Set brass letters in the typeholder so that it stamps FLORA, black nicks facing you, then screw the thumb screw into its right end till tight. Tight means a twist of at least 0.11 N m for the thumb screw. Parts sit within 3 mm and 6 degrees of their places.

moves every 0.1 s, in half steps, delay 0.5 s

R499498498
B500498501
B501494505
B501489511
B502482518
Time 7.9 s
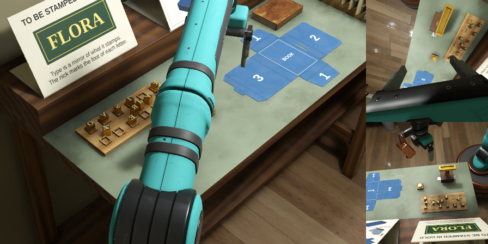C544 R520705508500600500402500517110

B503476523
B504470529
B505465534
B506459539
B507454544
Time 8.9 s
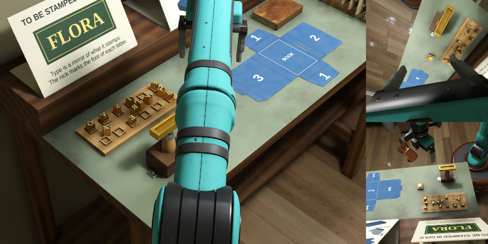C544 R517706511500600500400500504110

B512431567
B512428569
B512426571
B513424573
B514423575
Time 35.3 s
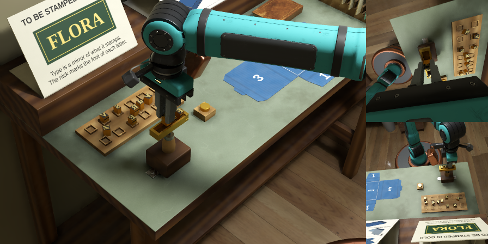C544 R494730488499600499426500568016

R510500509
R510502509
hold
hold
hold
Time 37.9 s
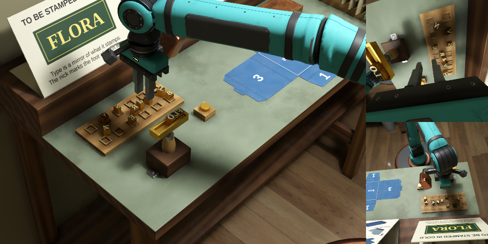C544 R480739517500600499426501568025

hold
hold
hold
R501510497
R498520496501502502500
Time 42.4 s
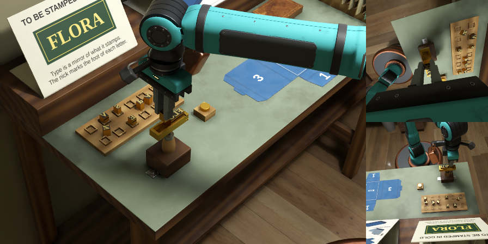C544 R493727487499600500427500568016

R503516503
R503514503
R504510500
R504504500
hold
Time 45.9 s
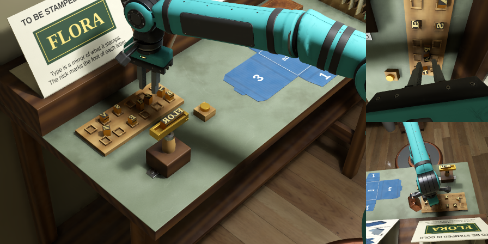C544 R482754539501600500411501545025

hold
R501498497
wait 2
R501508497501500502500
R501518497
R501528497
R502530499
R502524499
R502516499
hold
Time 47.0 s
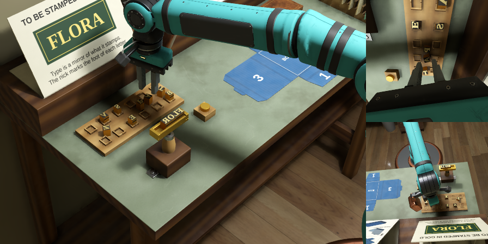C544 R482754538501600500411501545025

hold
R502500499
R502500499500500500475
hold
hold
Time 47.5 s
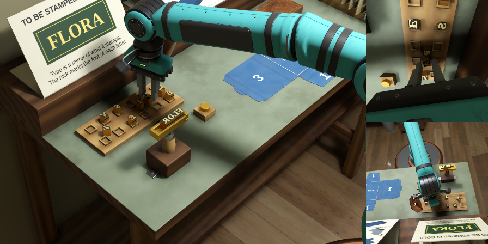C544 R482760538500600500411500545025

hold
hold
hold
hold
hold
hold
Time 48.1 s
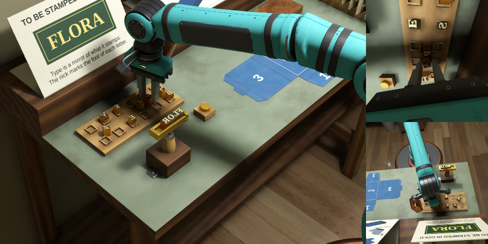C544 R482761538500600500411500545025

hold
R501474497
R501448497501496502500
R503418492501474502500
R505404487501446502500
R506408473500416500500
R507420462500398500500
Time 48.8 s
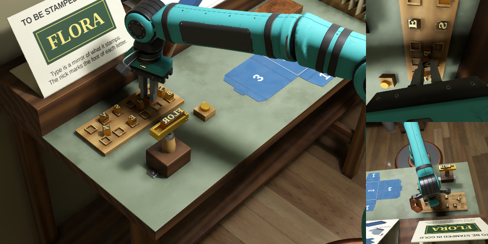C544 R482761538500600500411500545016

R509436446500390500500
R513448435500386500500
R514458428500386500500
R515464426500386500500
R514466424500386500500
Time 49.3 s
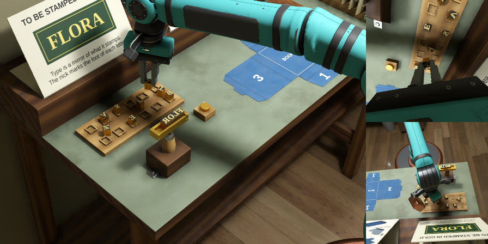C544 R482745536499600500401499515016

R515466421500384500500
R514466424500384500500
R514466424498386501500
R514468424498386501500
R514470424498386501500
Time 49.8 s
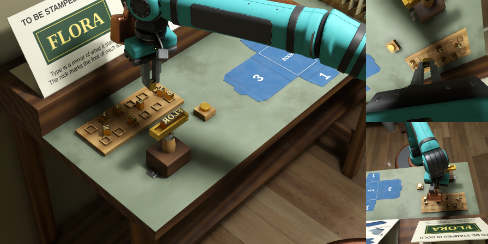C544 R484736523500600500421500439016

R515472421500384500500
R515478421500386500500
R516486417500390500500
R516492417500398500500
R513498426500426500500
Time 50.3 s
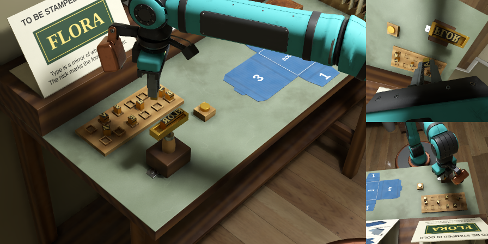C544 R487730508499600500483500401016

R513500440499456498500
R508500464
hold
R502498495498500501500
hold
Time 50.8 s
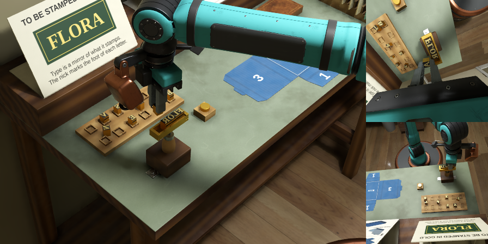C544 R490726490499600501564501424016

hold
hold
hold
hold
R503498501
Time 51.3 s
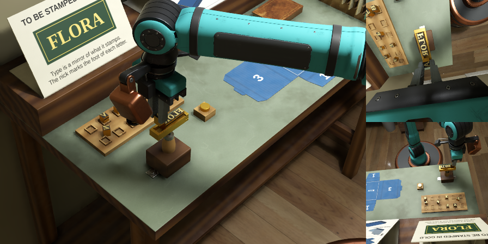C544 R491727484500600500574500432016

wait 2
R503500503502500499500
R503506503
R503514503
R503520501
R503522501
R503520501
R502518499
R502516499
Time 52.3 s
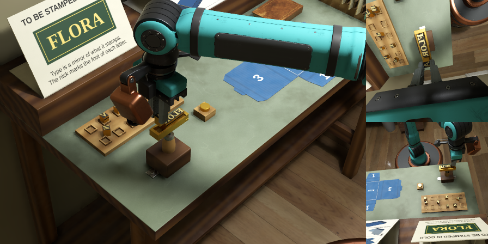C544 R491727484500600500573500432016

R501512497
R499510498
hold
hold
hold
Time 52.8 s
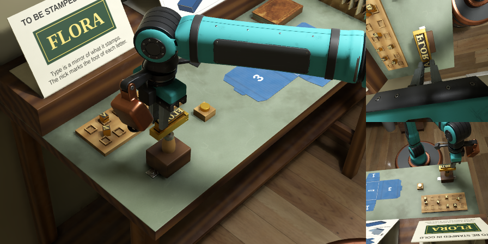C544 R491732485500600500573500432016

R502498499500500500514
R502498499500500500508
hold
hold
R503494501
R503474503
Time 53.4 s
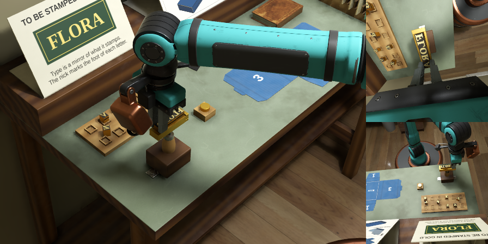C544 R491734484500600500573500432016

R509454509500498500512
R526452539501490502500
R544464575500480500500
R561484604500472500500
R567496617500468500500
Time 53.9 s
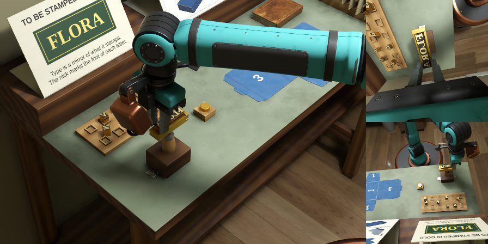C544 R490734484500600500573500432024

R570510620502466499500
R568522619502464499500
R567538617502462499500
R565550611502462499500
R561566604502464499500
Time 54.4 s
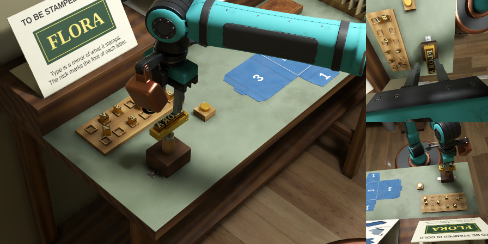C544 R496727494500600500579500439036

R554582592502464499500
R539592568502468499500
R527596545502472499500
R514580522
R509560509502490499500
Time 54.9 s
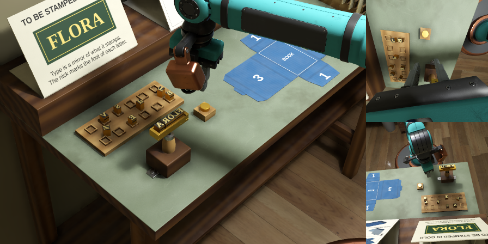C544 R511733520500600500593500463036

R503534501
hold
hold
hold
R502498499
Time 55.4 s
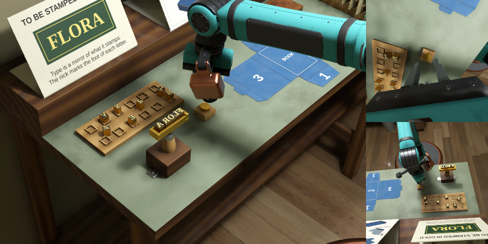C544 R517751532500600500598500482036

hold
R502504499
R504518498498500501500
R504528498
R504534498
R501528497
R501520497
R501512497
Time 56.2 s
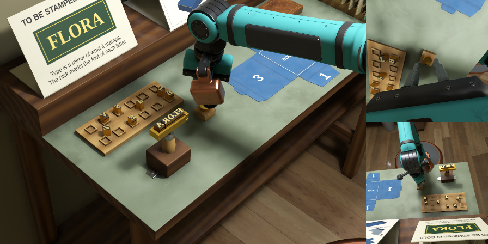C544 R517755532500600501599500483036

hold
hold
hold
R502498499501500502464
hold
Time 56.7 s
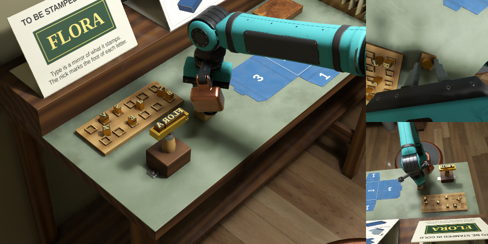C544 R517760532500600500599500483036

hold
hold
hold
hold
R502476499
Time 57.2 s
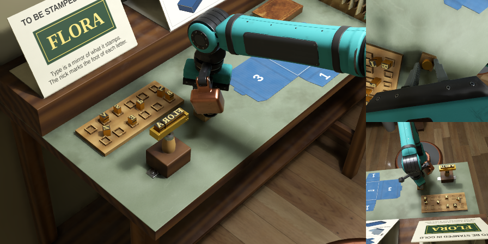C544 R517762532499600500599501483025

R501454497496500500500
R500436491478496505500
R499434483457492512500
R496438476440490522500
R494444472432488528500
R491448465430488535500
R489452461431490541500
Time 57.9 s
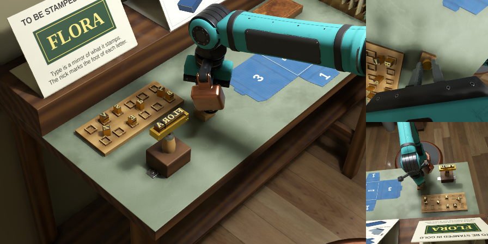C544 R517758532499600499599501483023

R489456455434492549500
R488460453437494554500
R487464451442498561500
R484468450443502564500
R484472450447508569500
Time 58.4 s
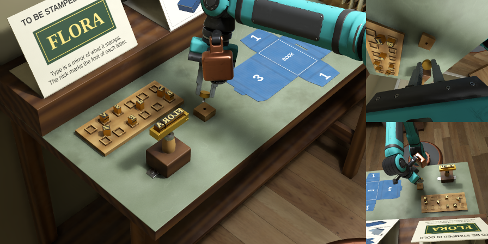C544 R516746527484590459599512488023

R485476452454512573500
R488480453457518576500
R489484455463520575500
R491490456473518558500
R493496459484514538500
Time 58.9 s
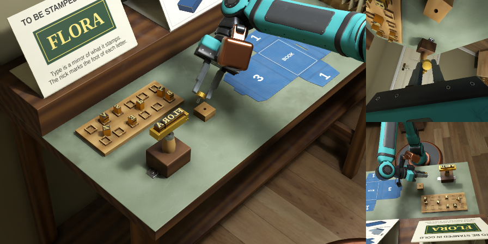C544 R513739517457552427588543479023

R496498471
R499498483497504508500
hold
hold
hold
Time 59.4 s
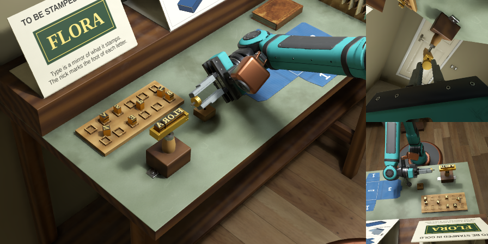C544 R510736508434505425555571456023

hold
hold
R501498497
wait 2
R494498492
R489498485499498498500
R487498481
R489498485
R493498488
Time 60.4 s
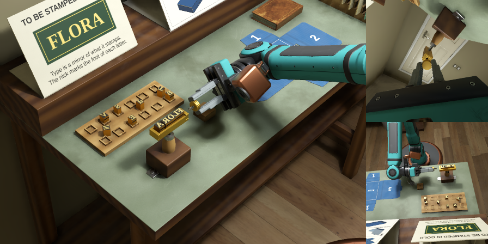C544 R510736505432499427550572453023

R493498490
R493498490
R493498490
R493496490
R493496490
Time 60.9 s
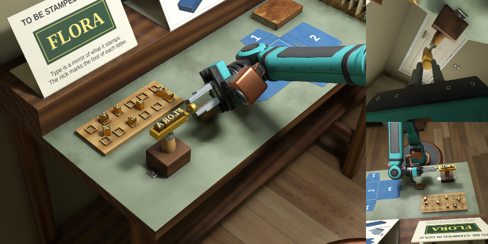C544 R508736503433500426551572453023

hold
R497496493
hold
hold
R499496494488500488504
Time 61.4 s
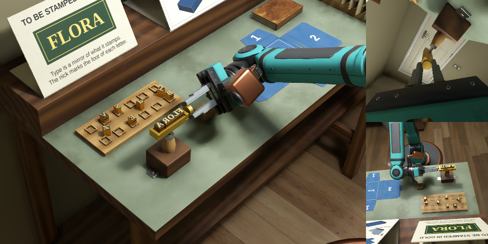C544 R506736501433500426551572453023

R500496496474500470500
R500496496448500442500
R500496496427500419500
R500496496411500404500
R499496494405500398500
R499496494404500396500
R499496494404502396500
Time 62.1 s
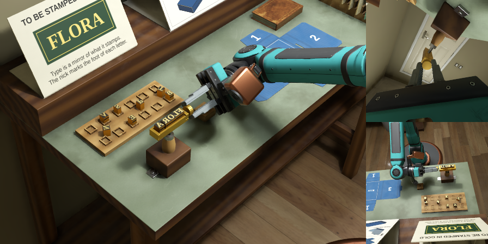C544 R506736501432500426555566449023

R500496496404502396500
R498496496404502396500
R498496496404500396500
R498496496404500396500
R498496496403500394500
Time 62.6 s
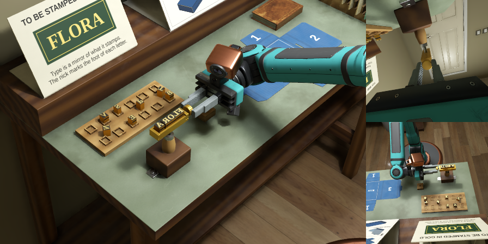C544 R506736501433500426573485433023

R498496496403500394500
R498496496406500395500
R498498496410502400500
R498498496431502423500
R498498496469502465500
